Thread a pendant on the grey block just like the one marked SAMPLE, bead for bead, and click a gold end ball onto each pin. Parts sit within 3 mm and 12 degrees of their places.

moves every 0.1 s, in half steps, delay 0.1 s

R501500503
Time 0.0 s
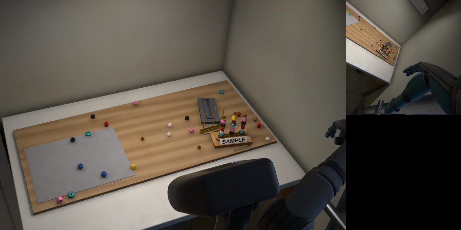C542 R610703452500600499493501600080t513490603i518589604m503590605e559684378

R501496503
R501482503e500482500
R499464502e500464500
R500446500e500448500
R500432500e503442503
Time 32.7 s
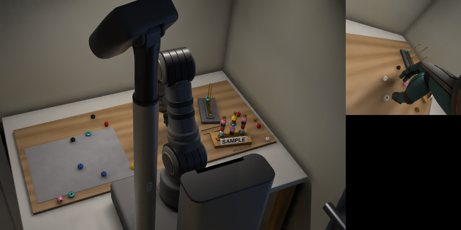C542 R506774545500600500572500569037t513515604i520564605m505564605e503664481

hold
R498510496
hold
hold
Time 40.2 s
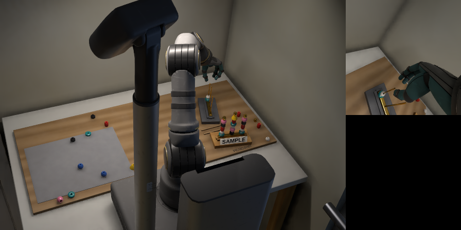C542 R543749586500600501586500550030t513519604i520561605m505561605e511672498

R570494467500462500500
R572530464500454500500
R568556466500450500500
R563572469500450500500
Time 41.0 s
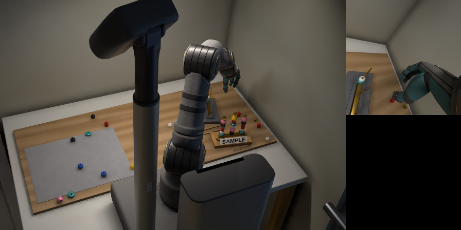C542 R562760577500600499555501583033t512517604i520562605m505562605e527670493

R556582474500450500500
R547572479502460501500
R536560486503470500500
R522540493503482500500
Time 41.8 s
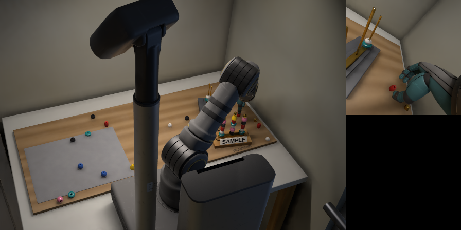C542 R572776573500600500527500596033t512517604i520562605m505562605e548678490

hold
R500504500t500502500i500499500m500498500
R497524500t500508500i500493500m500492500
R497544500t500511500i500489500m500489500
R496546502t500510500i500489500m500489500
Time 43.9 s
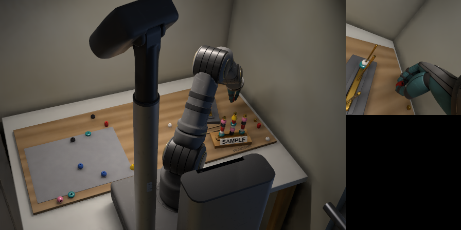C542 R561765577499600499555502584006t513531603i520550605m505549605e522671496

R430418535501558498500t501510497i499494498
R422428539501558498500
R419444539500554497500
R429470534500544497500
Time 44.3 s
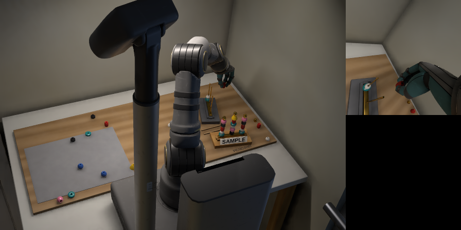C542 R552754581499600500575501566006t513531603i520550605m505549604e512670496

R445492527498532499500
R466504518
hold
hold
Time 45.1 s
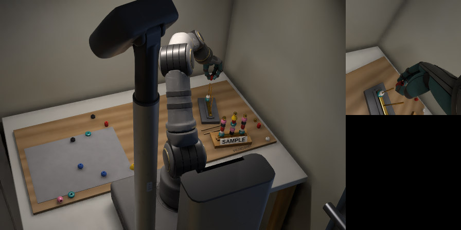C542 R542751586500600500587500549006t513531603i520550605m505549604e505674500

R487518497508500488500
R496518499
R506514500
R508512499
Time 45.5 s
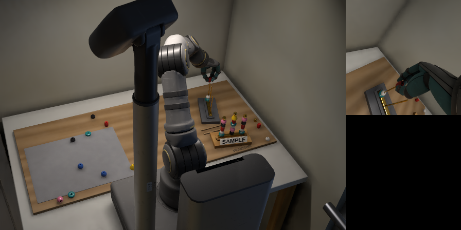C542 R541754586505600503587494549006t513531603i520550605m505549604e502674500

R507510501
R504512501
R502524501
R500540500
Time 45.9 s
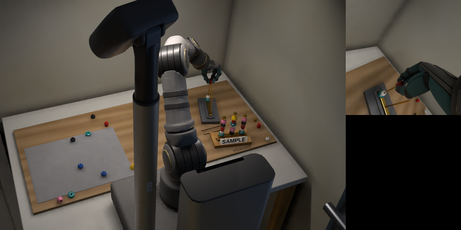C542 R542756586505600503587494549006t513531603i520550605m505549604e502675501

R498556499
R498564499
R500564500
R502556501
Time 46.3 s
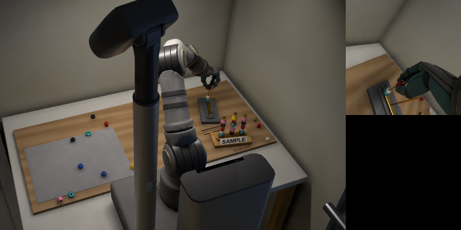C542 R541765586505600503587494549006t513531603i520550605m505549604e500679505

R502540501
hold
hold
hold
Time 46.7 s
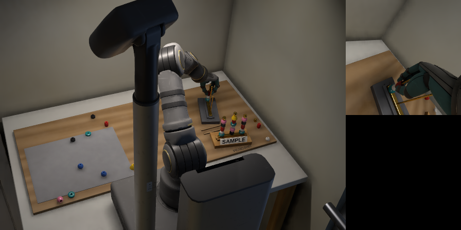C542 R542770586505600503587494549006t513531603i520550605m505549604e499681507

R500500500
hold
Rt500507498i499496499m500496499
R500496500t500502499i500499499m500499499
R500490500t500499500i500501500m500501500
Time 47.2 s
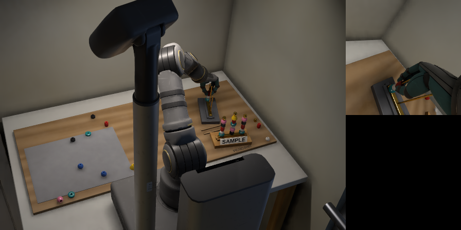C542 R542770586505600503587494549006t513531604i520550605m505549605e499681507

R500470500t500499500i500501500m500502500
R500446500t500498500i500502500m500502500
R502416501t500498500i500502500m500503500
R500394500t500494500i500506500m500506500
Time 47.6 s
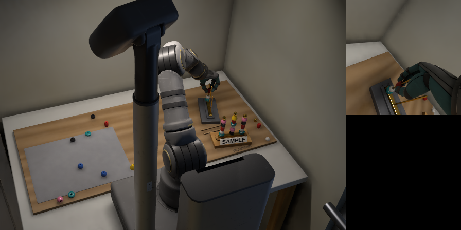C542 R541763586505600503587494549011t513528604i520552605m505552605e500678504

R492384491500498500500t500488500i500511500m500511500
R480388477499492502500t500488500m500511500
R453412447497482503500i500507500
R431446423496472502500t500495501m500503501
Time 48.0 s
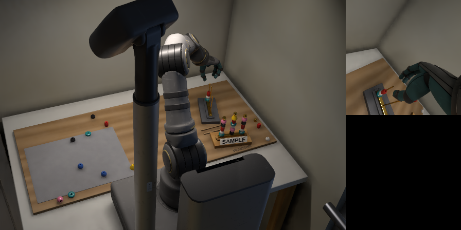C542 R539746583504600503585495552034t513517604i520563605m505563605e503670495

R424498419495466503500
R432546429495462503500
R443592444495460506500
R451620453495458506500
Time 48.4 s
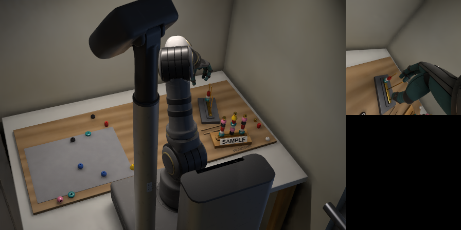C542 R528749572503600502574497567037t513514605i520564605m505564606e505665483

R458634459495460506500
R467634464496466505500
R478620473496476505500
R487598484e445538545
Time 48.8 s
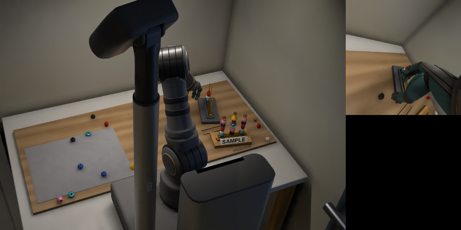C542 R523769567500600500560500580037t513514605i520564605m505564606e499668488

R495564490
hold
hold
hold
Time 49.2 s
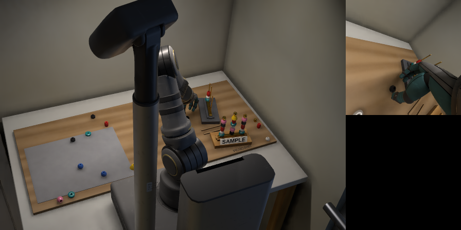C542 R522777565499600499558501581037t513514605i520564605m505564606e494672492

hold
hold
R499522502t500507500i500495501m500494500
R499540502t500513500i500490501m500488500
R497544500t500513500i500488500m500488500
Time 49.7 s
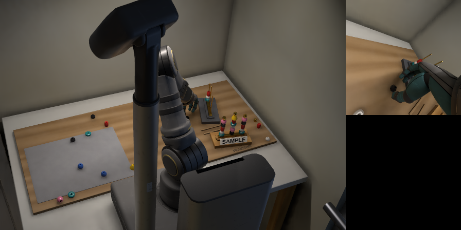C542 R522780565499600499558501581027t513520605i520560606m505559606e492674494

R499534502t500504499i500497499m500498499
Rt501508498i499495499m500496498
Rt500501500i500499500m500499500
Rt500505499i499496500m500495500
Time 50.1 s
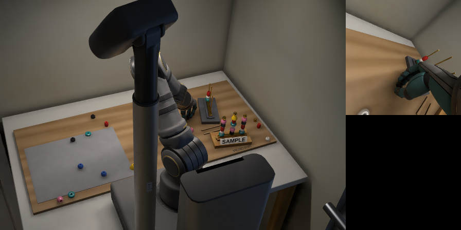C542 R522784565500600499558501581013t513528604i520554605m505552605e487678496

Rt501509497i499494498m500495498
Rt501513496i499493498m500494498
R500498500
R501482498i499493498
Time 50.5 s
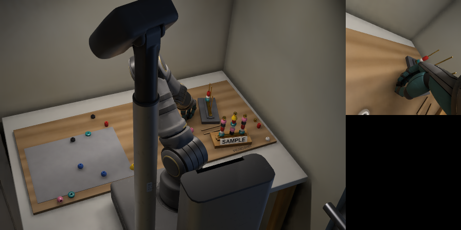C542 R521784565500600499558501581010t513529604i520552605m506551605e486678496

R503462500m499495498
R507430504500502500500
R515404510500508500500
R523386522500518500500
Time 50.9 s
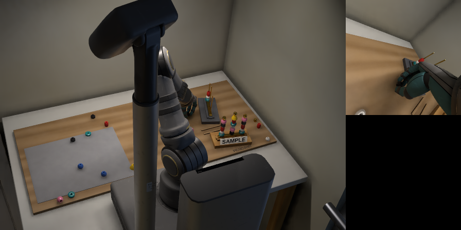C542 R522776566500600499559501581010t513529604i520552605m505550605e495671492

R532378533500528500500
R537376542500534500500
R544378550500538500500
R553390558499538502500
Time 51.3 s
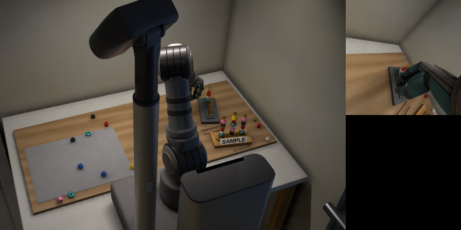C542 R528757571500600500571500570010t513529604i520552605m505550605e505666486

R562408566497538500500
R570446572497538500500
R568482574500534500500
R554514560500524500500
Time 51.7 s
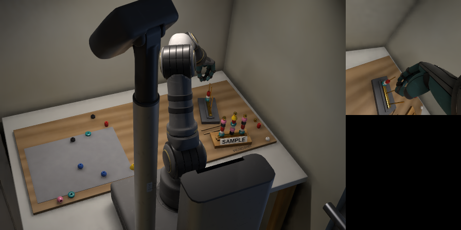C542 R537746581499600499584501554010t513529604i520552605m505550605e506670494

R537532540501514498500
R520530520
hold
hold
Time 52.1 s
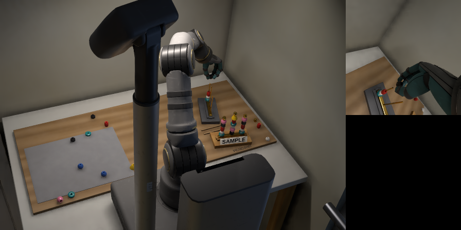C542 R542751586500600499587501549010t513529604i520552605m505550605e506674500

R502502501
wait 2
R492510501502500501500t501510497i499494498
R486518498503500503500
R488522498
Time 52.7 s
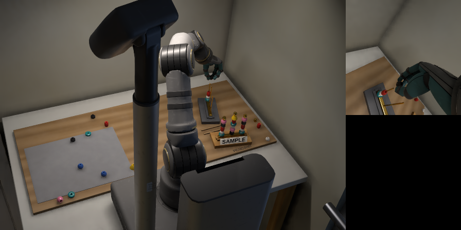C542 R542752586500600500587501549010t513529604i520552605m505550605e505674500

R497520500
R506516500
R510512501
R508512499
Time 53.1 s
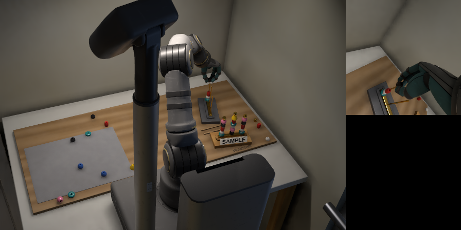C542 R541755586499600501587501549010t513529604i520552605m505550605e505675501

R504514498
R500526500
R497540500
R497550500
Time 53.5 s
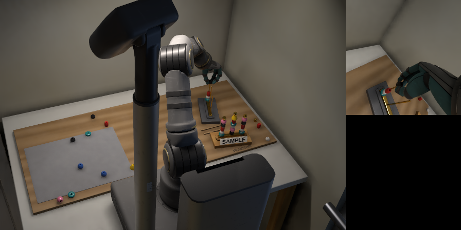C542 R542757586499600501587501549010t513529604i520552605m505550605e505676502

R497550500
R500536500
R500520500
hold
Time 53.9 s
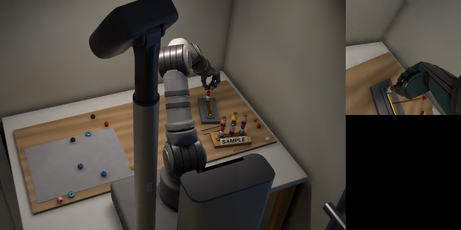C542 R541764586499600500587501549010t513529604i520552605m505550605e504678505

hold
hold
Rt501508498i499495499m500497499
R502498501t500503499i500498499m500499499
Rt500499500i500501500m500501500
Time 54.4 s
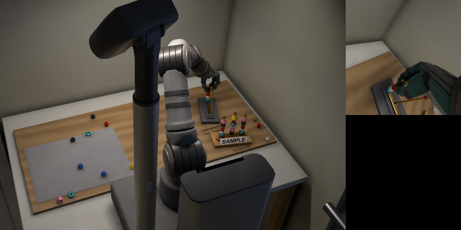C542 R541765586499600501587501549010t513528604i520553605m505550605e504678505

R502492501t500499500i500501500m500501500
R502474501t500498500i500502500m500502500
R500450500t500498500i500503500m500503500
R497426500t500494500i500506500m500507500
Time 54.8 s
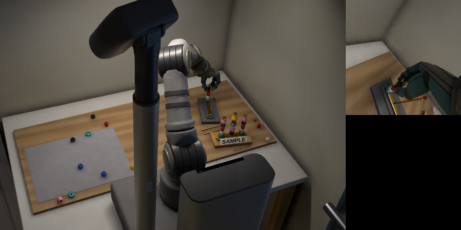C542 R541763586499600501587501549014t513526604i520554605m505552605e504677504

R488416498499498502500t500489500i500511500m500511500
R460434497499488502500t500489500i500508500m500510500
R427464496500476500500i500505500m500507500
R392504497498462499500
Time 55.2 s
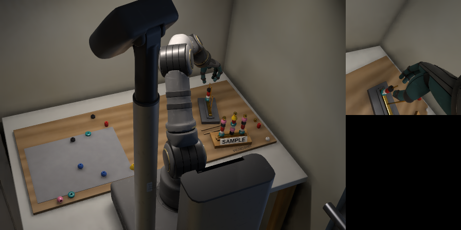C542 R539752586498600501586501551035t512516604i520564605m505563605e505673499

R371532498498454499500
R357550499498448499500
R351558499500446500500
R348560499500444500500
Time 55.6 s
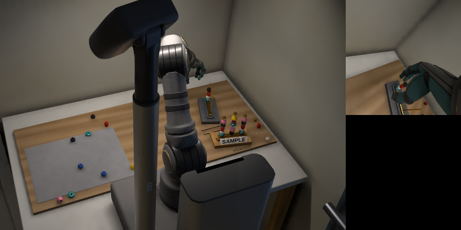C542 R520756586499600500571501570038t512514604i520565605m505565605e500672496

R348560496500444500500
R348560496500444500500e465516510
R348562494500444500500
R351562493500446500500
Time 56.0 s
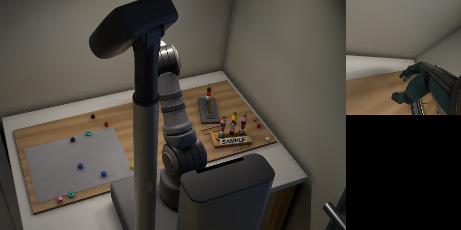C542 R499764586500600499551501586038t512514604i520565605m505565605e495674497

R360562494500448500500
R386556495500458500500
R419548497499470502500
R453532499
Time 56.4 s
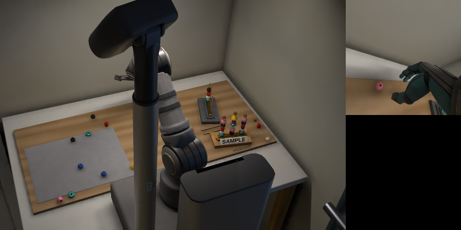C542 R478774585501600499526501597038t512514604i520565605m505565605e489678499

hold
hold
R497502500502498501500
hold
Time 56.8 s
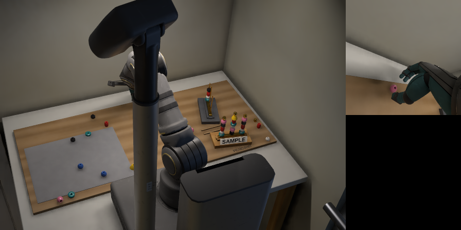C542 R472778585500600499519501598038t512514604i520565605m505565605e487681501

hold
hold
R504520501t500503500i500497500m501498500
R506538500t500509500i500491500m501492500
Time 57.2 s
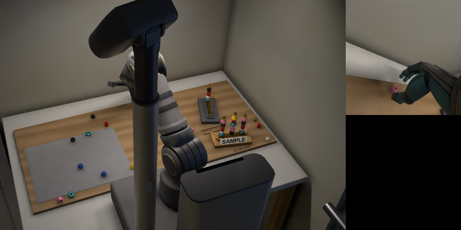C542 R471778585500600499518501598038t512514604i520565605m505565605e486681501

R506542500t500512500i500488500m500489500
R503532500t500511500i500492500m500489500
Rt501503499i500498499m500499499
Rt500499500i500498500m500499500
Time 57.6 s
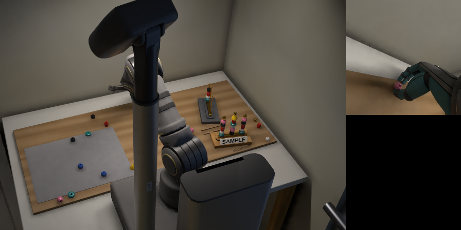C542 R472783585500600499518501598016t512525604i520554605m505554605e484684502

Rt501500500m500499500
Rt500506499i499496500m500495500
Rt501512497i499494498m500494498
R502496501t501513496i499494498m499494498
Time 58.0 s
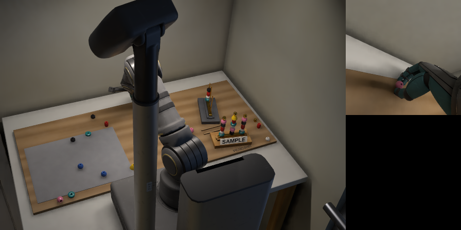C542 R472784585500600499518501598014t513526604i520553606m506552605e483684502

R509478502500502500500i499492498m499495498
R521458503500506500500t501509498i499493498m500496499
R551442502500518500500t501506498i499494498m500498499
R585436502500530500500
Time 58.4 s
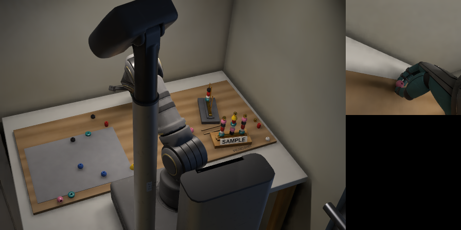C542 R474781585500600500520500598011t513527604i520552605m505551604e486681501

R615438504500542500500t501507498
R632438505500548500500i499495499
R642438506498552499500
R646436504498554499500
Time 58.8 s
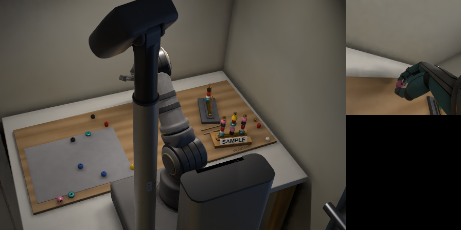C542 R490771585500600500540500592012t512527604i520552605m505551604e492676498

R646434504498554499500
R645434505500554500500t501509498i499494498
R645434505500552500500
R644434507500552500500
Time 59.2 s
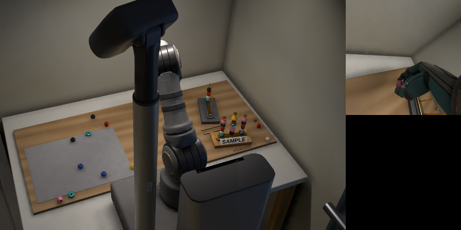C542 R512761586500600500564500577012t512527604i520552605m505551604e499673497

R644440507500552500500t501507498m500498500
R637446506500548500500
R614466502498540499500i499495498
R584484500498528499500t501506498
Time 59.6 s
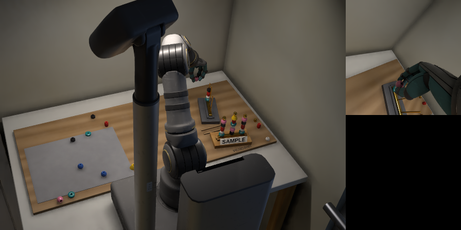C542 R534752587499600500582501557012t512527604i520552605m505551605e504673499

R548496499i500496499
R524500500500508500500m500499500
Rt501507498m500498499
Ri499494498
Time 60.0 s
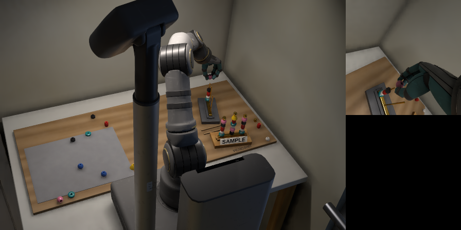C542 R541751587499600499587501549012t512527604i520552605m505551605e505674501

hold
hold
R493510499501500498500e501500498
R487518497501500496500t502508498
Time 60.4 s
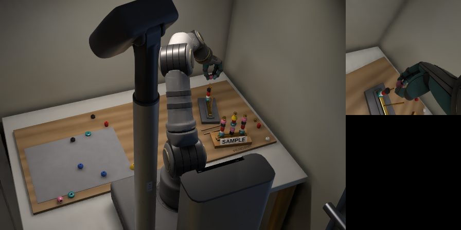C542 R542751587499600499587501549011t512527604i520552605m505551605e505674501

R491522495
R497520497
R507516498
R510514501t501508498
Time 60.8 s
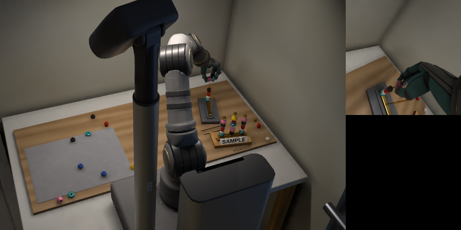C542 R541754586501600500587499549011t513527604i520552605m505551604e505675501

R508512499
R506512500
R501518498
R498524499
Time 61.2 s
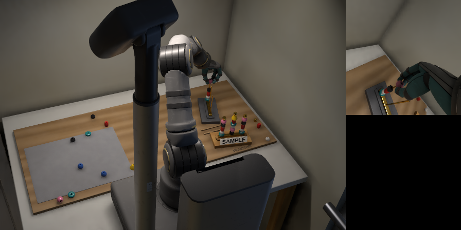C542 R542756586501600500587499549011t512527604i520552605m505551604e505675502

R497530500
R497530500
R499522502t501507498
hold
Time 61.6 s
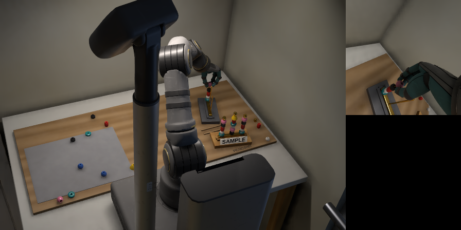C542 R542760586501600500587499549011t512527604i520552605m505551604e504677503

hold
hold
R500500500
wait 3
R500498500t501504499i499497499m500499500
R500496500t500501500i500499500m500499500
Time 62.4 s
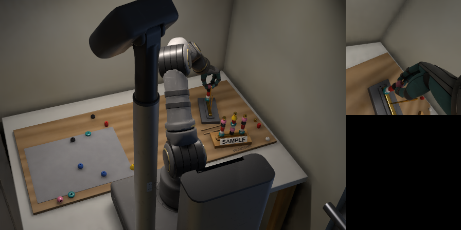C542 R541761586501600500587499549011t512527604i520552605m505551604e504677504

Rt500499500i500501500m500501500
R502496501t500498500i500502500m500502500
Rt500498500i500502500m500503500
R502494501t500497500i500503500m500503500
